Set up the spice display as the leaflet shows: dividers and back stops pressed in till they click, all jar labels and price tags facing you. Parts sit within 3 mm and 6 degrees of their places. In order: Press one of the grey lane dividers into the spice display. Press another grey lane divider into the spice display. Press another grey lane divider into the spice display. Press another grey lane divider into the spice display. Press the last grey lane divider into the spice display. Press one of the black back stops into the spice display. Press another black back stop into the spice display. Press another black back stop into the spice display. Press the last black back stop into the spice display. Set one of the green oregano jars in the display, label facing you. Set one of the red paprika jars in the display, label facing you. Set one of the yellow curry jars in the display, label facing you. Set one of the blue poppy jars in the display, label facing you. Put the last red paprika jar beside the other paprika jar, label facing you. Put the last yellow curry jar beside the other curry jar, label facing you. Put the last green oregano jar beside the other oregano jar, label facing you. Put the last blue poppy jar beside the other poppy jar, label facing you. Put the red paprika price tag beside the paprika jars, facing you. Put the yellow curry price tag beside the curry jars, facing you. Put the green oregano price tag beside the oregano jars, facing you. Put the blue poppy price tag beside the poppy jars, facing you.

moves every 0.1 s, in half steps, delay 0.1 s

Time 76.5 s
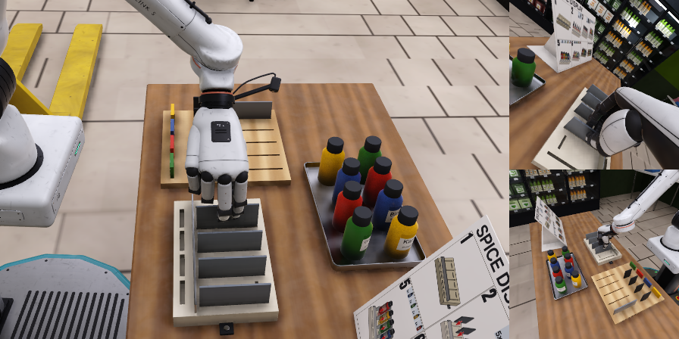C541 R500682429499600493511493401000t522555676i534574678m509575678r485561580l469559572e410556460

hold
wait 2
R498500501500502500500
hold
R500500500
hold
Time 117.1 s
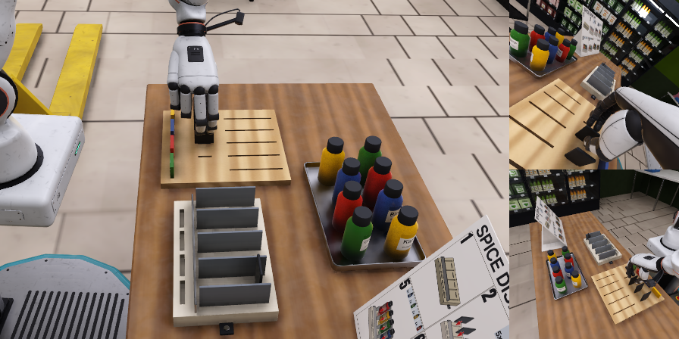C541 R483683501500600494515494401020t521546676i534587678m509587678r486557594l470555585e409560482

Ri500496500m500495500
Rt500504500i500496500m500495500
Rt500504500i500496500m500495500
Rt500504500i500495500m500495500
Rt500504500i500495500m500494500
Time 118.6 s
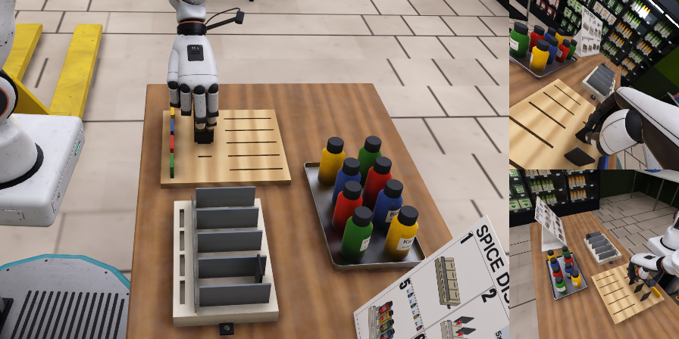C541 R483681501500600494515494401000t521556676i533577677m509576678r486557585l470558577e408559481

R500454497r500501496l500501497
R498448497
R500440493500502500500r499501497l500501497
R504436485498506501500
R511440467498516501500r499502498
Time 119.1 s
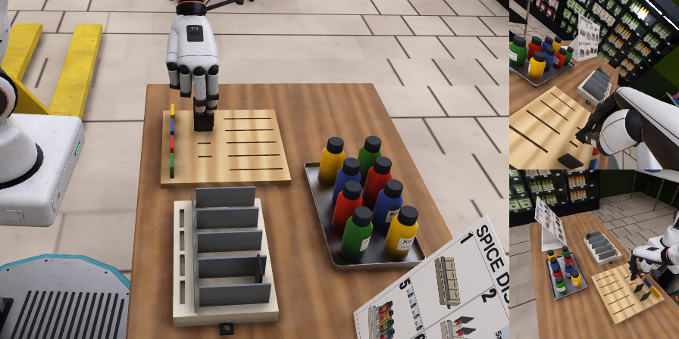C541 R484668500501600495514495401000t522556676i533577677m509576678r486558581l469559573e403556476

R518452447500526500500
R522470432500532500500
R523488426498536501500
R521498427498536501500
R523500426497536500500
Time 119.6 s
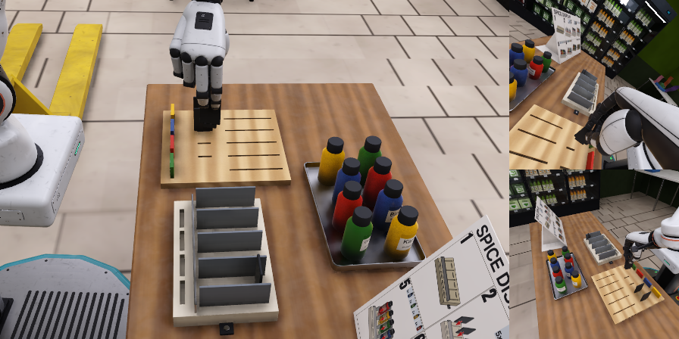C541 R489659484498600495487495401000t522556676i533577677m509576678r486560580l469559572e407557473

R523500423497536500500
R523500423499536498500
R522500422500536500500
R520500423500536500500
R522500425497536500500
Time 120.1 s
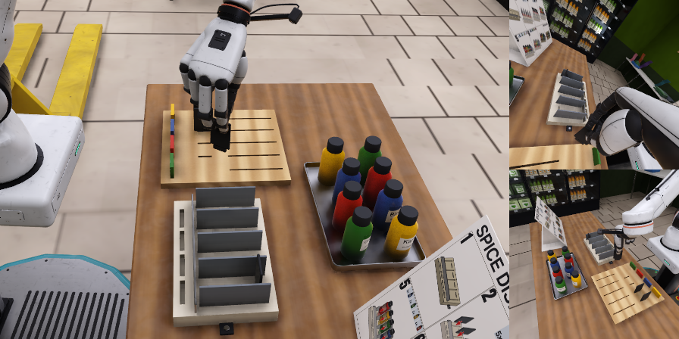C541 R495659464497600496455495411000t522556676i533577677m509576678r486560580l469559572e417560469

R523498426497536500500
R521498427497534500500
R520498426499534498500t501525491i498489496r500502499
R522498425500534500500
R520498426500534500500
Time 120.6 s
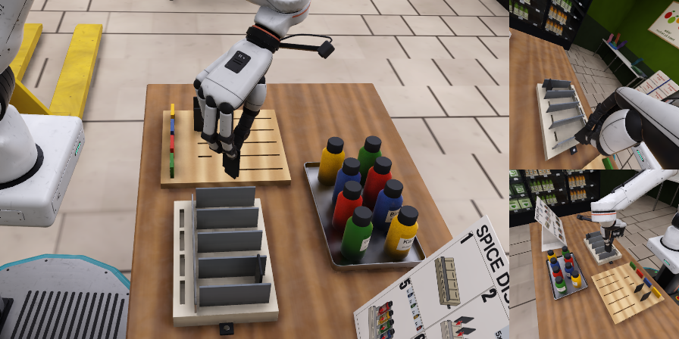C541 R501659444496600497428495431000t522556676i533577678m509576678r486561580l469559572e428565462

R522500425499536498500
R522500425499536498500
R521500427500534500500
R519498429500532500500
R521498430497532500500
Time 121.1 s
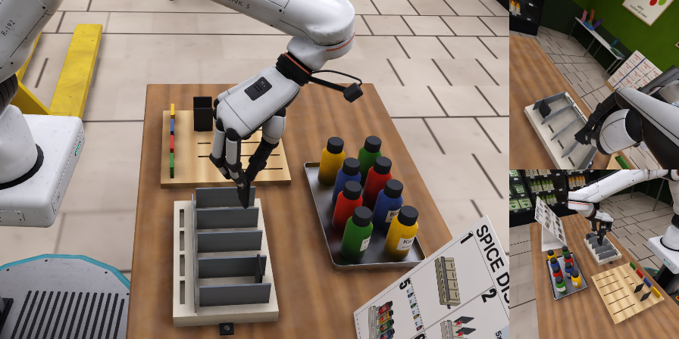C541 R507659425494600499409494459000t522557676i533577678m509576678r486561579l469559572e440574452

R520498433497532500500
R517506443499528498500
R513518453499522498500
R508532467499514498500
R504544485
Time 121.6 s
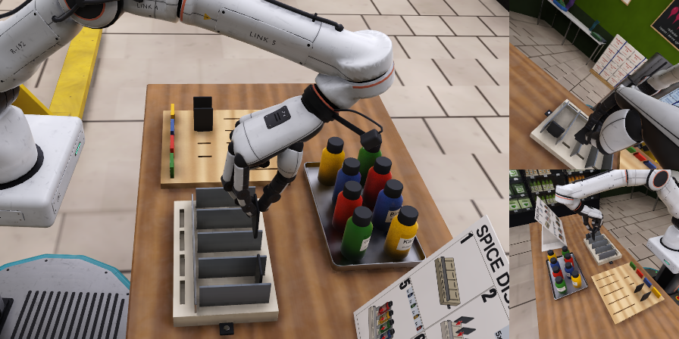C541 R512662409494600500401494484000t522557676i533577678m509576678r486561579l469559572e449585442

R500546497
R500542503
R498534501
R498528501
R498522501
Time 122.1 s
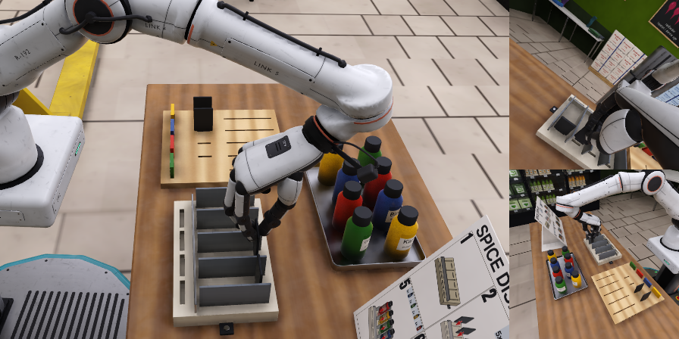C541 R513673408494600499401494485000t522557676i533577678m509576678r486561579l469559572e451588442

R497516502t500524490
R498510501
hold
hold
hold
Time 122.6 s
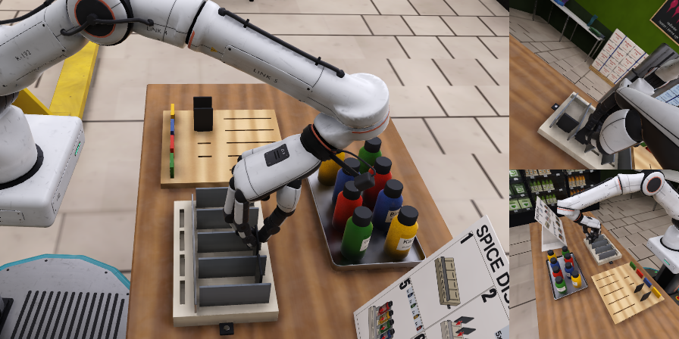C541 R513676408495600499401494485000t522557676i533577678m509576678r486561579l469559572e451588442

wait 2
R497500500
R497496500
R497494500
R496496501497498500500
hold
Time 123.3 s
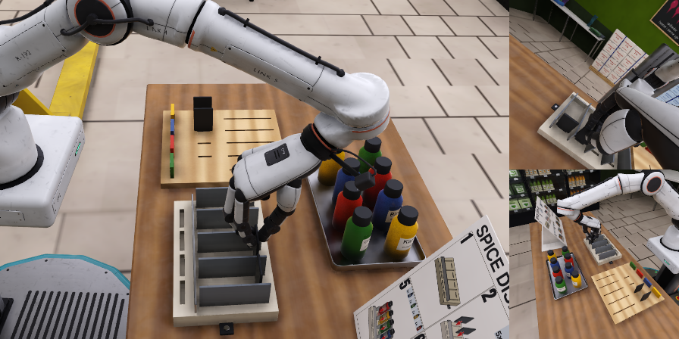C541 R513676408494600498401494484000t522556676i533577678m509576678r486561579l469559572e451588442

R498498501499498498500
hold
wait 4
R497498502
hold
R497498502
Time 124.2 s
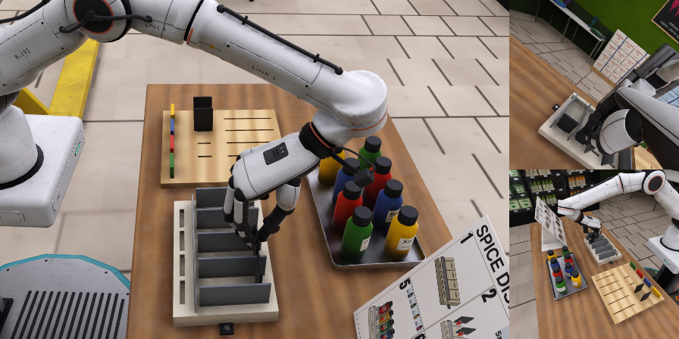C541 R513676408495600498402495484000t522556676i533577678m509576678r486561579l469559572e450587442

hold
hold
R497498500498500501500
R499498498498500504500
hold
hold
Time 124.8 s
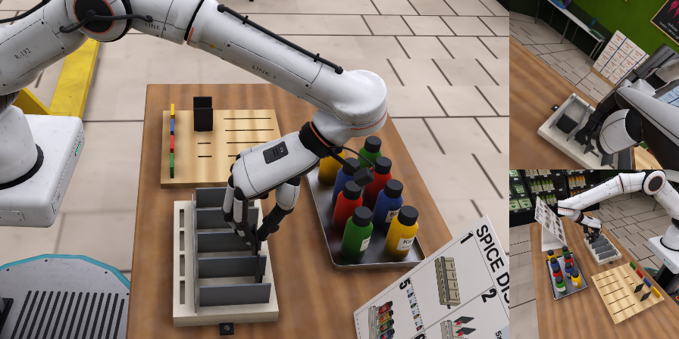C541 R513676408493600497402493484000t522556676i533577678m509576678r486561579l469559572e451588442

R498502501
hold
R497504500t499523490m499487493
hold
R497504500
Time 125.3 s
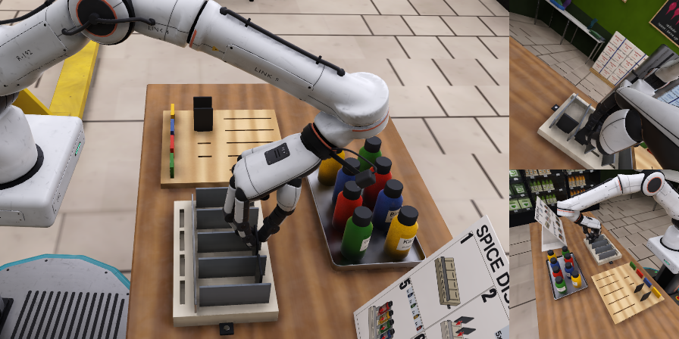C541 R512677408493600497402493484000t521556676i533577678m509576678r486561579l469559572e451588442

hold
R497502500
hold
hold
hold
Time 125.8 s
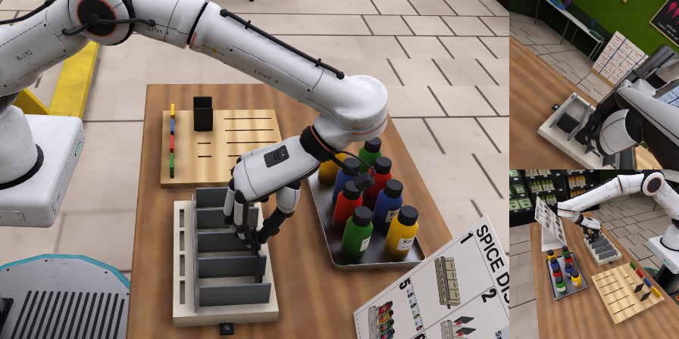C541 R512677408493600497402493484000t521556676i533577678m509576678r486561579l469559572e451588442

hold
R498502501
R498504501
R498506501
R498506501
R498506501
R497508500
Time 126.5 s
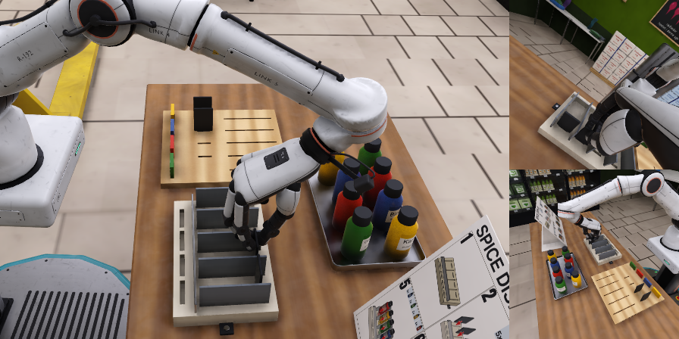C541 R513679408493600497402493484000t521556676i533577678m509576677r486561579l469559572e452589442

R498510501
R498514501
hold
Rt503525490m499488494
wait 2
R497508500
R497504500
R497500500
R497498500
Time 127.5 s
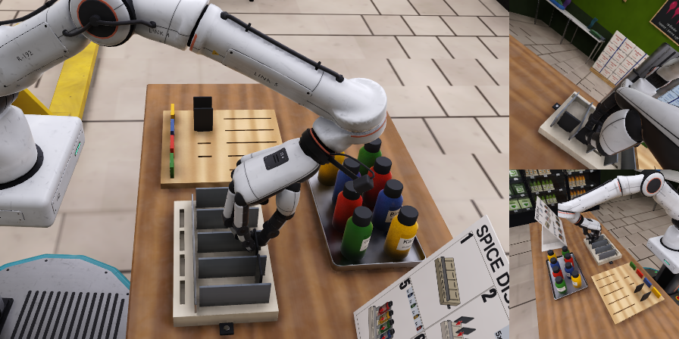C541 R513679408493600497402493484000t522556676i533577678m509576677r486561579l469559572e452589442

R498494501
R498492501
hold
hold
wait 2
R497500500
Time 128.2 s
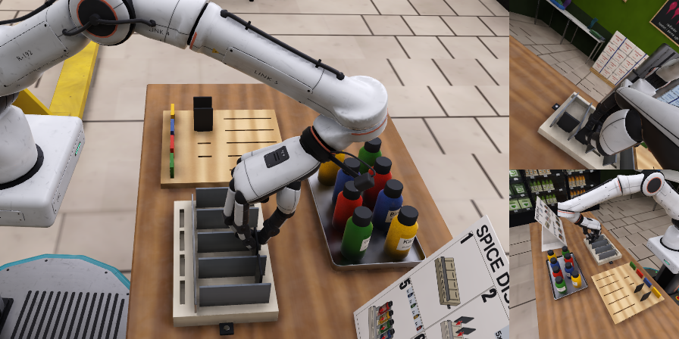C541 R513678408493600497402493484000t522556676i533577678m509576677r486561579l469559572e451589442

hold
hold
hold
R498494501
R498490501
R497488500
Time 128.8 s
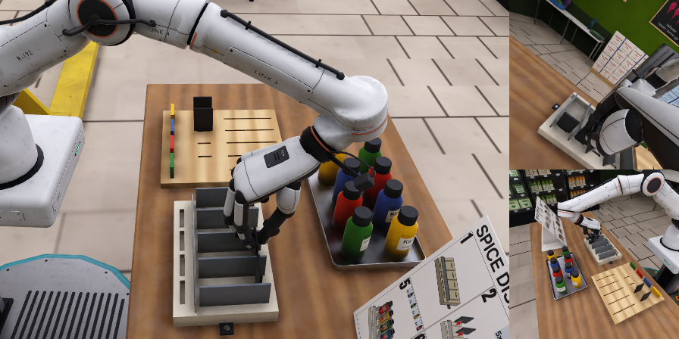C541 R513677408493600497402493484000t522556676i533577678m509576677r486561579l469559572e451588442

R497490500
hold
hold
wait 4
R498498501499502498500
R498500501
